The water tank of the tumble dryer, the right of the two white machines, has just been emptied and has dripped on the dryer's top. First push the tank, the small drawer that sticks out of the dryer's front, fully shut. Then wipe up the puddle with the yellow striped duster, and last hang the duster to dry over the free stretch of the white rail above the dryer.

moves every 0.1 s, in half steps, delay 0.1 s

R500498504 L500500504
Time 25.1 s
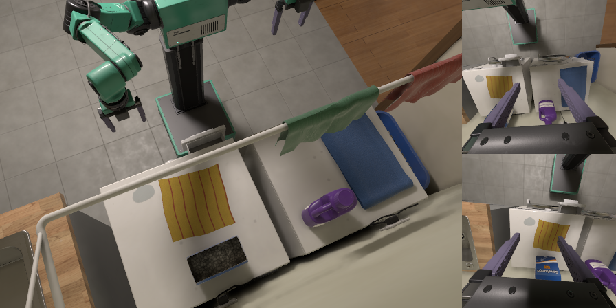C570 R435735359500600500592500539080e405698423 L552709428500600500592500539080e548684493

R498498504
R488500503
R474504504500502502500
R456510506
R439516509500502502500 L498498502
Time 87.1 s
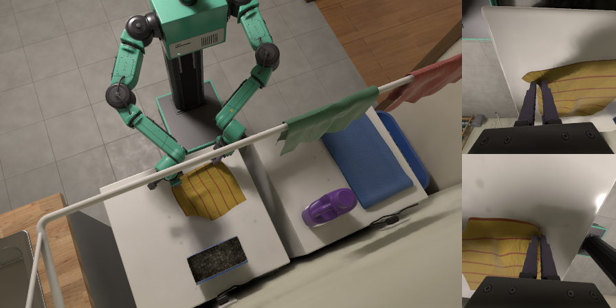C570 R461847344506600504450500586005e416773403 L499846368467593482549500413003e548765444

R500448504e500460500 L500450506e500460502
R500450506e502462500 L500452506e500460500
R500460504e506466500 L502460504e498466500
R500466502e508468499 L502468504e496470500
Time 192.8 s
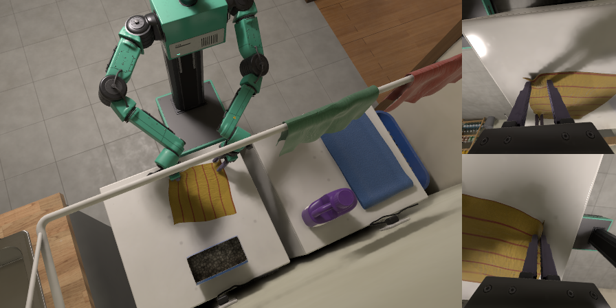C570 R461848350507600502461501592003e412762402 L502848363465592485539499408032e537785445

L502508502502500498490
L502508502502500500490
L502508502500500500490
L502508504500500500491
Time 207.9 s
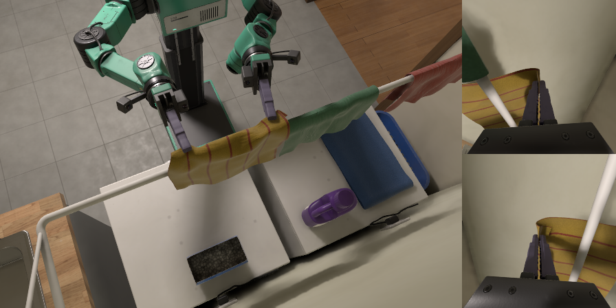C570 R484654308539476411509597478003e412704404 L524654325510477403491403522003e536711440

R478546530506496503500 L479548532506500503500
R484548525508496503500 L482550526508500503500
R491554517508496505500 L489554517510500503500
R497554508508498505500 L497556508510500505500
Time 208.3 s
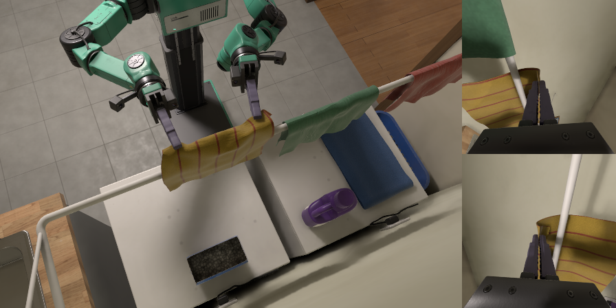C570 R480666313542482411507598484003e402709407 L520666330511483402493402516003e541720441

R500552504510498505500 L500554504510502505500
R504550502510498505500 L504550502510500505500
R504546502510500505500 L504544504508500503500
R502542502510500503500 L502540502508500503500
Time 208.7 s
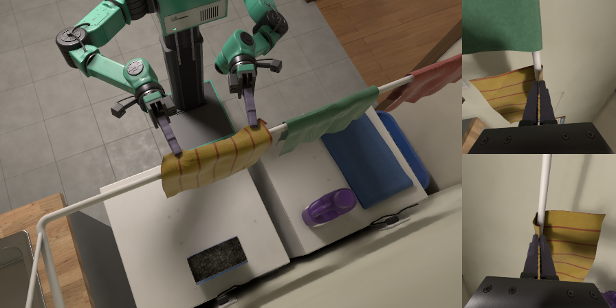C570 R480677313543490410504600491003e399711408 L520677330510490401496401510003e543725441

R502540502510500503500 L502540500510500505500
R502534500508500505500 L502536500510500505500
R502518502 L502520502
hold
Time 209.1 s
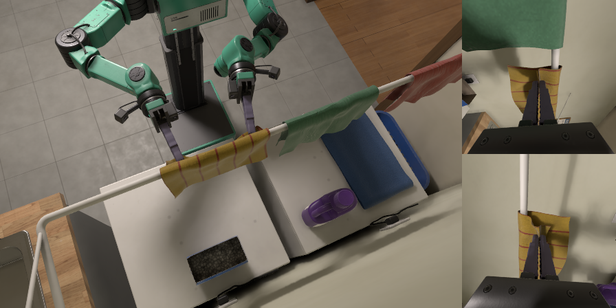C570 R480684312544496410501600497003e399712409 L520684329511497401499400503003e544728442

R502498506502500500500
hold
hold
hold
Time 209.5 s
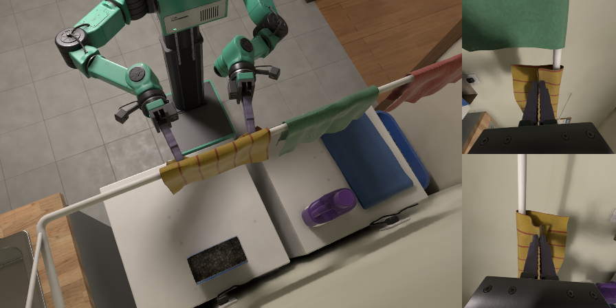C570 R480684312544497410501600498003e399712409 L520684329511497401499400503003e544728442

hold
hold
R500496504498500500500
hold
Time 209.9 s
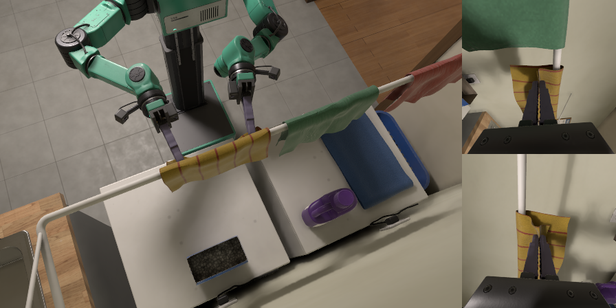C570 R480684312544497410501600497003e399712409 L520684329511497401499400503003e544728442

hold
hold
hold
hold
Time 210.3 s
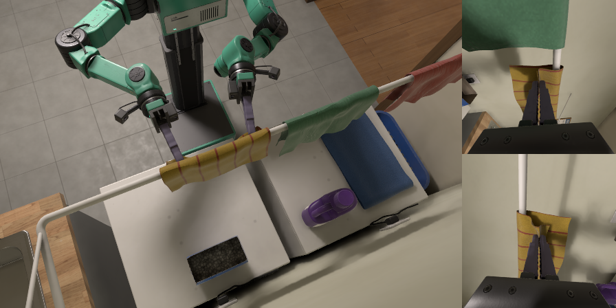C570 R480684312544497410501600497003e399712409 L520684329511497401499400503003e544728442

hold
hold
R502498506500500500507
hold
hold
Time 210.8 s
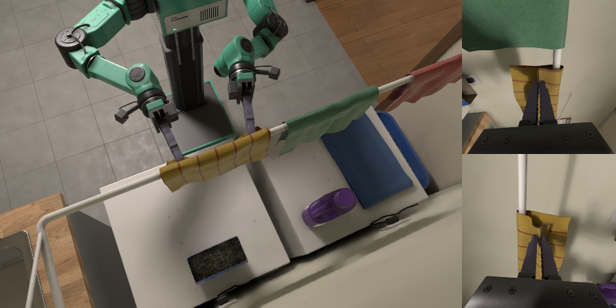C570 R480684312544497410501600497010e399712409 L520684329511497401499400503003e544728442

hold
hold
hold
hold
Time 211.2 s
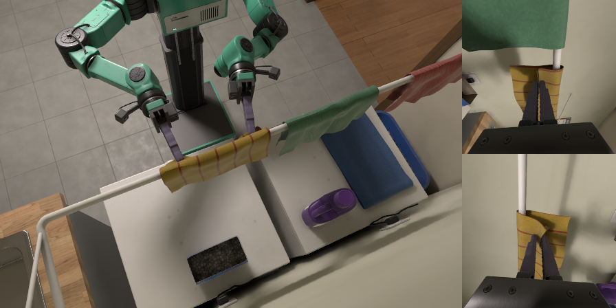C570 R480684312544497410501600497010e399712409 L520684329511497401499400503003e544728442

hold
hold
hold
hold
hold
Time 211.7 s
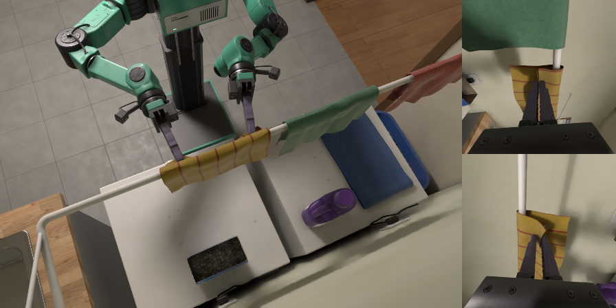C570 R480684312544497410501600497010e399712409 L520684329511497401499400503003e544728442

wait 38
R500498504500500500507
hold
hold
hold
hold
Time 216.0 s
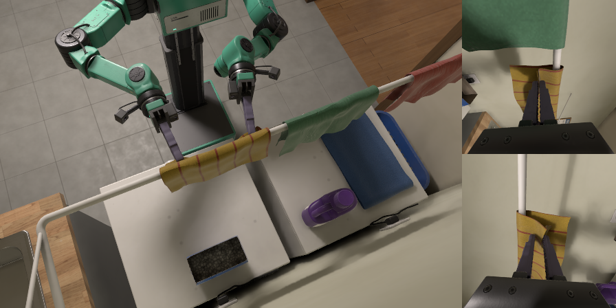C570 R480684312544497410502600497017e398712409 L520684329511497401499400503003e544728442

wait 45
R502496504500500500506
hold
hold
hold
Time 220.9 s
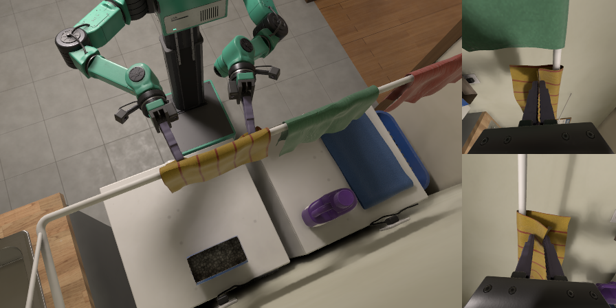C570 R480684312544497410502600497023e399712409 L520684329511497401499400503003e544728442

R500498504500500500508
hold
hold
R502498506
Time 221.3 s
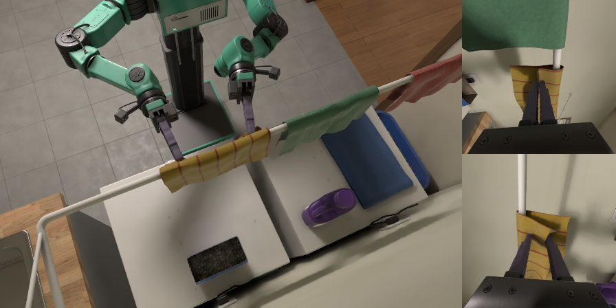C570 R480684312544497410502600497031e399712409 L520684329511497401499400503003e544728442

hold
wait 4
R498498502498500500505
R494496500498500500510
R490496499
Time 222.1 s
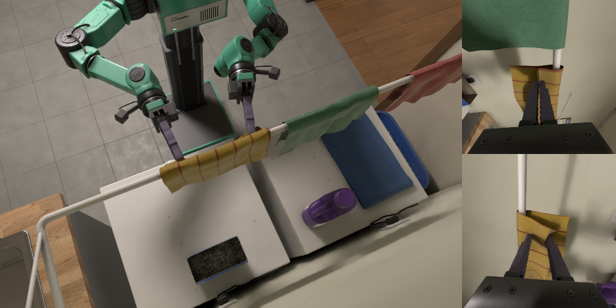C570 R479684312544496410502600497038e398712409 L520684329511497401499400503003e544728442

R488498499500500500504
R488498499
R488498499500500500506e494496504
R486496499
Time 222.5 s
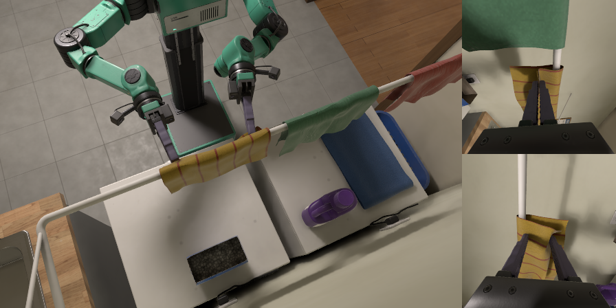C570 R477684311544496410502600497050e397712410 L520684329511497401499400503003e544728442

R488498499
R494498500
hold
hold
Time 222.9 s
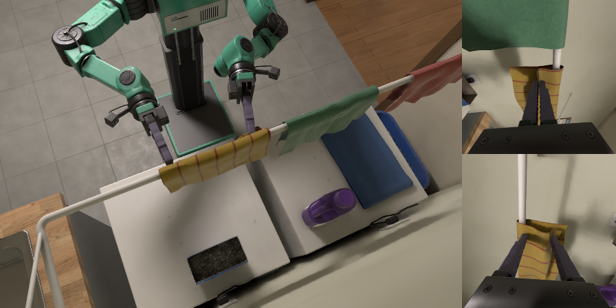C570 R474684310544496410502600497051e396712410 L520684329511497401499400503003e544728442

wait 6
R502496506
hold
hold
hold
hold
R496498502500500500505
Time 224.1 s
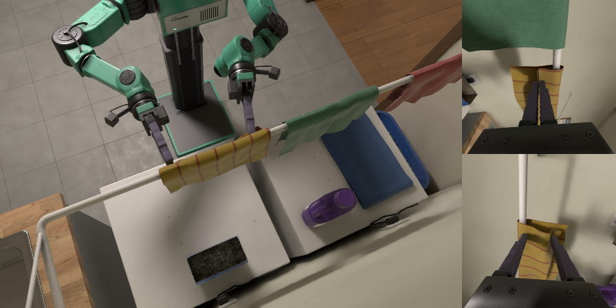C570 R474684310544496410502600497051e396712410 L520684329511497401499400503003e544728442

R490498499500500500510
R486498499
R484498499500500500504
R482498500
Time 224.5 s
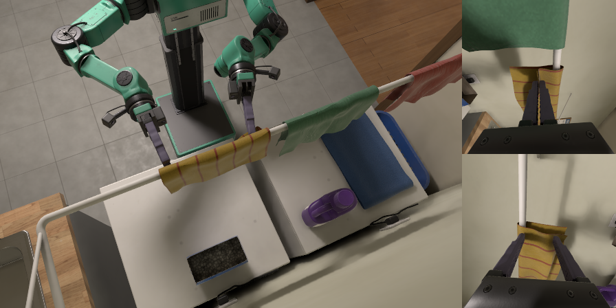C570 R472684309544497410502600497065e395712411 L520684329511497401499400503003e544728442

R482498500
R482498498
R480496498
R480496498
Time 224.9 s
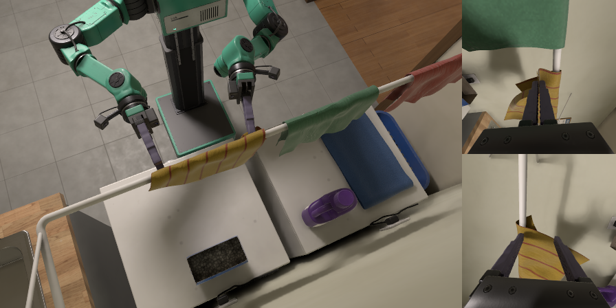C570 R468684308544497410502600497065e393712412 L520684329511497401499400503003e544728442

R482498498
hold
R498498504
L502498506
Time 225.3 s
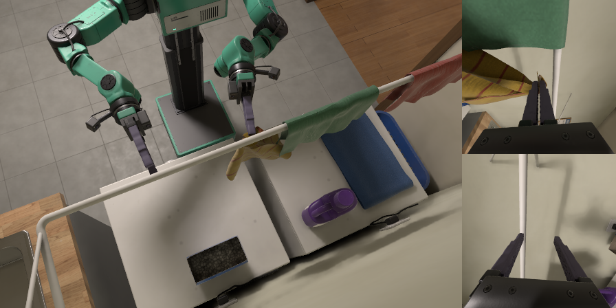C570 R464684307544497410502600497065e392713413 L520684329511497401499400503003e544728442

hold
hold
hold
hold
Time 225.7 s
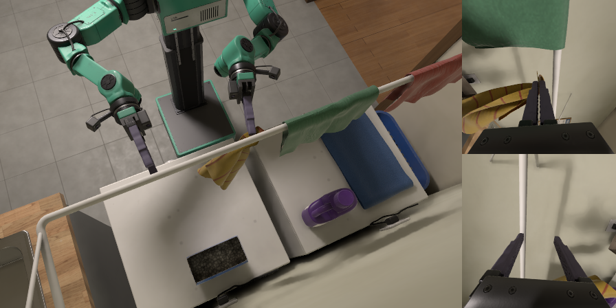C570 R464684307544497410502600497065e392713413 L520684329511497401499400503003e544728442

hold
hold
hold
hold
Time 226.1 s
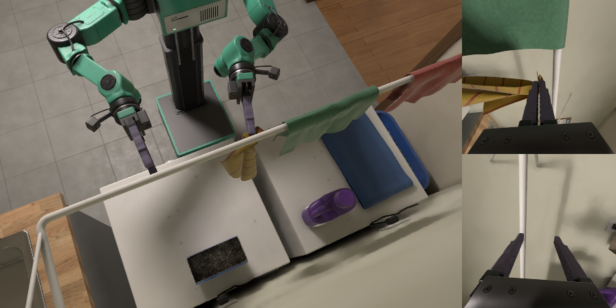C570 R464684307544497410502600497065e392713413 L520684329511497401499400503003e544728442

hold
hold
hold
hold
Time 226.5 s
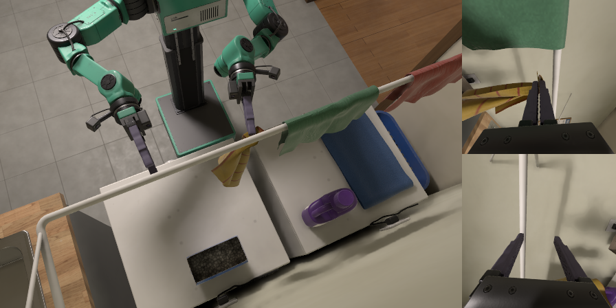C570 R464684307544497410502600497065e392713413 L520684329511497401499400503003e544728442

hold
hold
hold
hold
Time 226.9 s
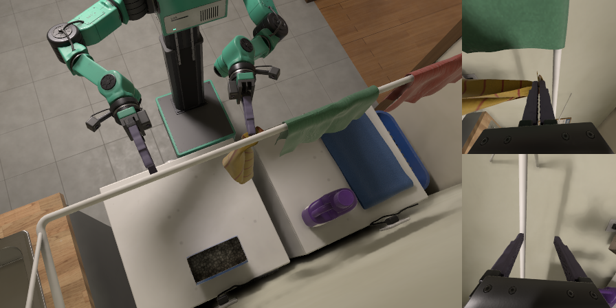C570 R464684307544497410502600497065e392713413 L520684329511497401499400503003e544728442

hold
hold
hold
hold
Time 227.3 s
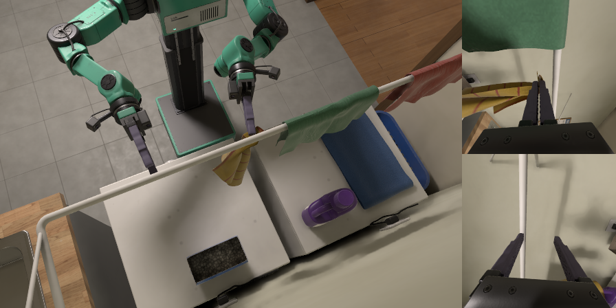C570 R464684307544497410502600497065e392713413 L520684329511497401499400503003e544728442

hold
hold
hold
hold
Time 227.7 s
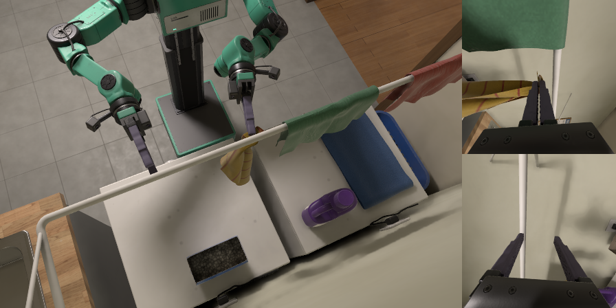C570 R464684307544497410502600497065e392713413 L520684329511497401499400503003e544728442

hold
hold
hold
hold
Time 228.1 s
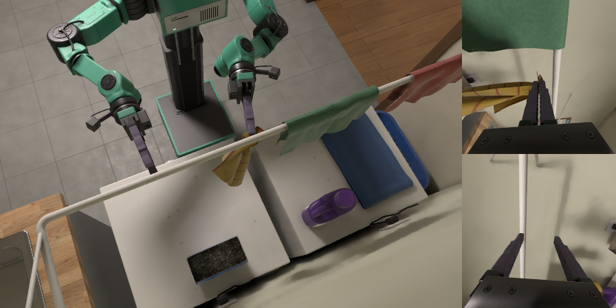C570 R464684307544497410502600497065e392713413 L520684329511497401499400503003e544728442

hold
hold
hold
hold
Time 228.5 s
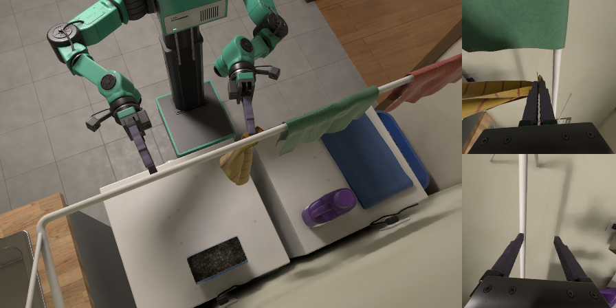C570 R464684307544497410502600497065e392713413 L520684329511497401499400503003e544728442

hold
hold
hold
hold
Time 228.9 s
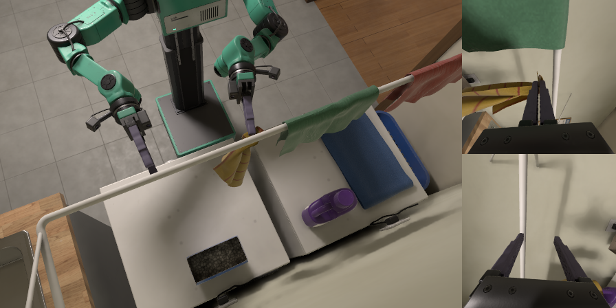C570 R464684307544497410502600497065e392713413 L520684329511497401499400503003e544728442

hold
hold
hold
hold
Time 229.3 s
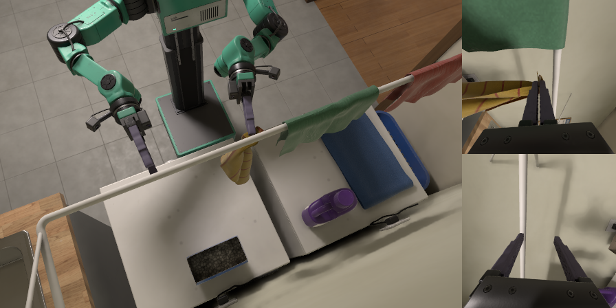C570 R464684307544497410502600497065e392713413 L520684329511497401499400503003e544728442

hold
hold
hold
hold
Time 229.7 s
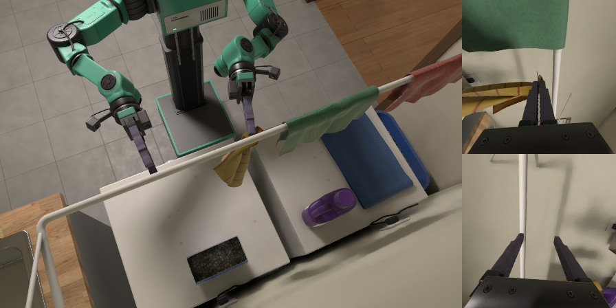C570 R464684307544497410502600497065e392713413 L520684329511497401499400503003e544728442

hold
hold
hold
hold
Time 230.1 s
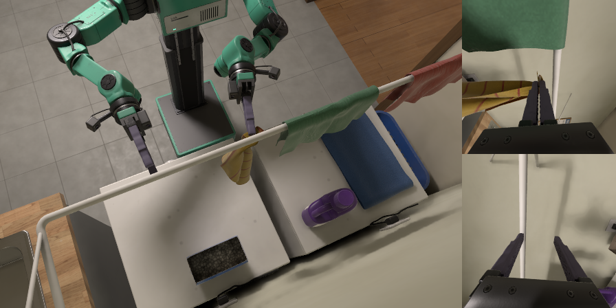C570 R464684307544497410502600497065e392713413 L520684329511497401499400503003e544728442

hold
hold
hold
hold
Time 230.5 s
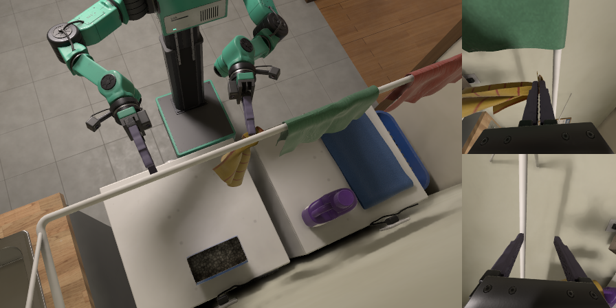C570 R464684307544497410502600497065e392713413 L520684329511497401499400503003e544728442

hold
hold
hold
hold
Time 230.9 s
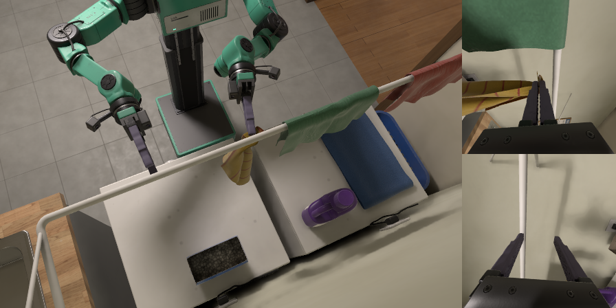C570 R464684307544497410502600497065e392713413 L520684329511497401499400503003e544728442

hold
hold
hold
hold
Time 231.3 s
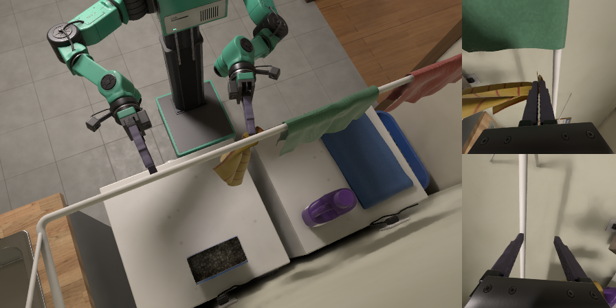C570 R464684307544497410502600497065e392713413 L520684329511497401499400503003e544728442

hold
hold
hold
hold
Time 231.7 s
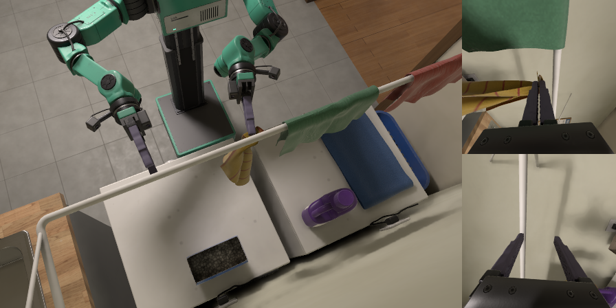C570 R464684307544497410502600497065e392713413 L520684329511497401499400503003e544728442

hold
hold
hold
hold
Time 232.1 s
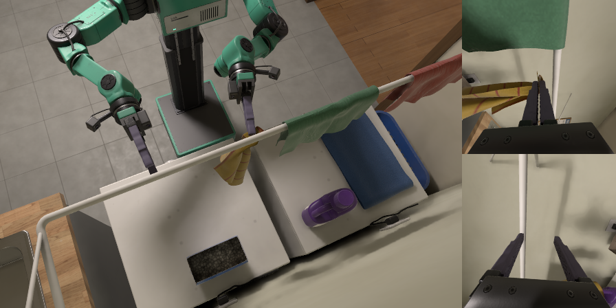C570 R464684307544497410502600497065e392713413 L520684329511497401499400503003e544728442

hold
hold
hold
hold
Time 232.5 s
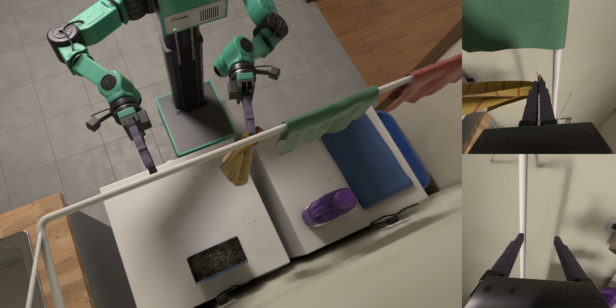C570 R464684307544497410502600497065e392713413 L520684329511497401499400503003e544728442

hold
hold
hold
hold
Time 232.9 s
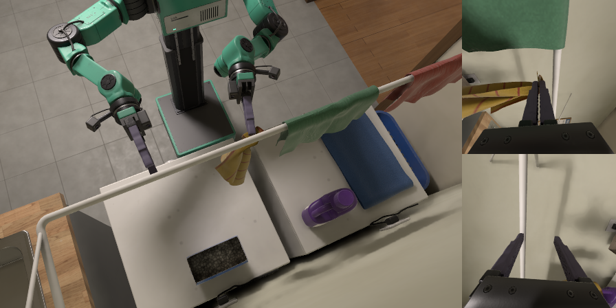C570 R464684307544497410502600497065e392713413 L520684329511497401499400503003e544728442

hold
hold
hold
hold
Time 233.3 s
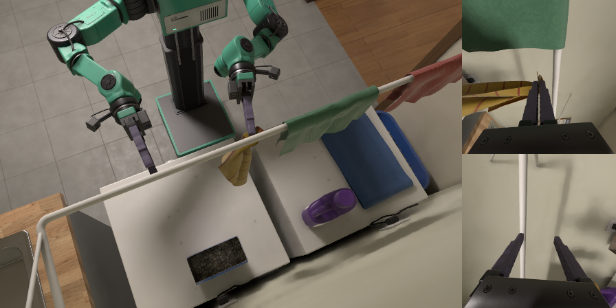C570 R464684307544497410502600497065e392713413 L520684329511497401499400503003e544728442

hold
R500500506500500498497
R500510520505500492497
R499524536513498485495
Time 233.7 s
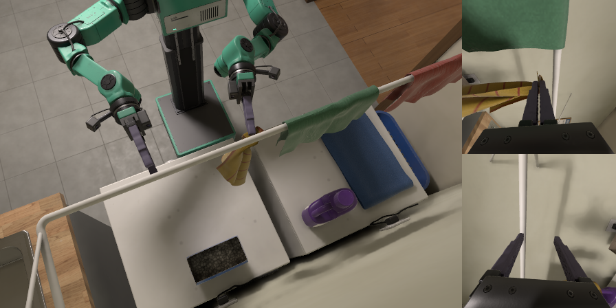C570 R464685307544497410503600498062e391713414 L520684329511497401499400503003e544728442

R498534550516496477500
R499540556518498472496
R501542556520498472500
R507542556520498472497
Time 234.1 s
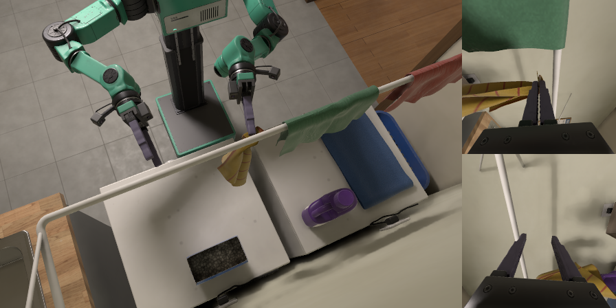C570 R464693318545500410521597510053e384718419 L520684329511497401499400503003e544728442

R512540553520498470500
R518540549517500468500
R524540544517500468500
R530538544517502468500
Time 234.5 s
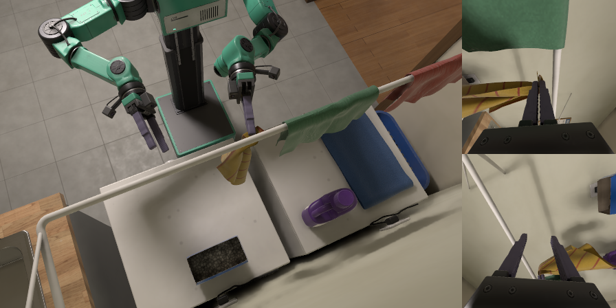C570 R466703328545502411542587524050e381721423 L520684329511497401499400503003e544728442

R536536541515502469500
R539536539515502469500
R541536539515504469500
R541536539515504469500e516504477
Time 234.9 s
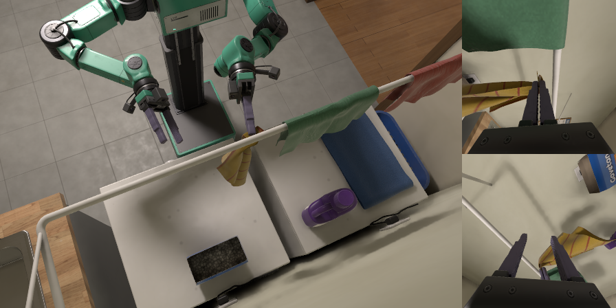C570 R473711336544502410562571532050e383723421 L520684329511497401499400503003e544728442

R539536539515504469500
R539536539515504469500
R541538539515504469500
R543536539513506469500
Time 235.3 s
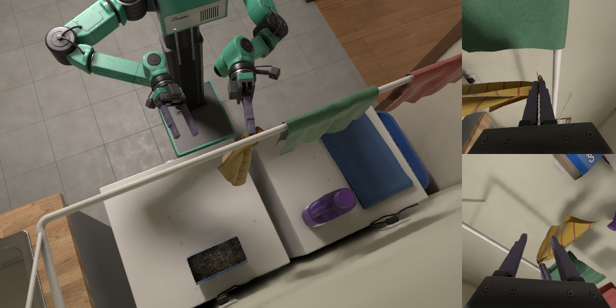C570 R482719344541503409578550537050e387725416 L520684329511497401499400503003e544728442

R549534538513508469500
R557532537511510469500
R567528537510512471500e588528451
R573526538508516471500e606526451
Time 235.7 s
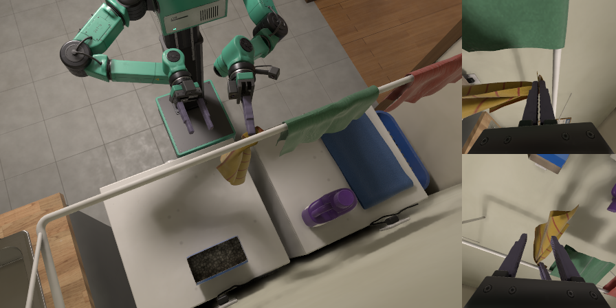C570 R493727352536502407590526535050e402731407 L520684329511497401499400503003e544728442

R577522536508518471500
R579518536506518473500
R567514531504516480500
R550508524503512486500
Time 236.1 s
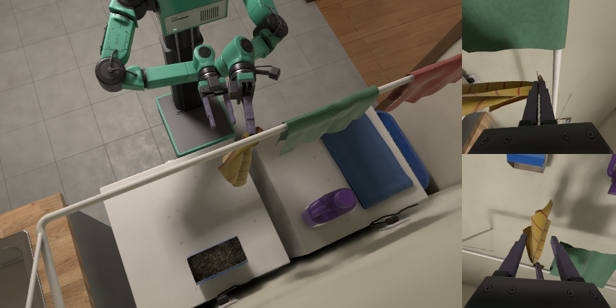C570 R510732359523500403597505523050e427737401 L520684329511497401499400503003e543728442

R525502516501506492500
hold
R496498502
R496498500500500500500
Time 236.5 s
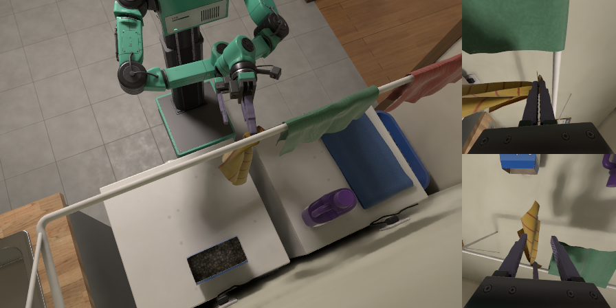C570 R515733361519500402598500519050e433739401 L521684329511497401499400503003e544728442

hold
hold
hold
hold
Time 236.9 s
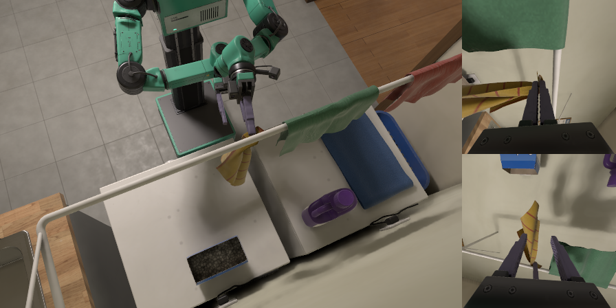C570 R514733361519500402598500519050e433739401 L520684329511497401499400503003e543728442

hold
hold
hold
hold
